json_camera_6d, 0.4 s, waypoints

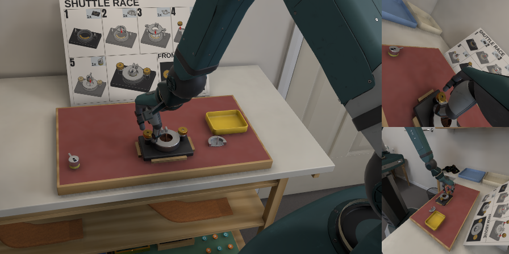R -103 11 961, -8 78 62, -59 -54 60, 24, tips 15 20 124, 15 74 126, 6 43 74. Base. Camera 689, 9 -78 -62
{"arm": {"position": [-0.103, 0.011, 0.961], "rotation": [-0.806, 0.318, -0.499, -0.587, -0.543, 0.601], "gripper": 0.024, "thumb": [0.015, 0.020, 0.124], "index": [0.015, 0.074, 0.126], "middle": [0.006, 0.043, 0.074]}, "base": [0.000, 0.000, 0.000]}

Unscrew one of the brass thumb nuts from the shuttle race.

{"arm": {"position": [-0.089, 0.024, 0.946], "rotation": [-0.817, 0.292, -0.498, -0.569, -0.549, 0.612], "gripper": 0.057, "thumb": [0.015, -0.002, 0.125], "index": [0.015, 0.096, 0.126], "middle": [0.006, 0.043, 0.073]}, "base": [0.000, 0.000, 0.000]}
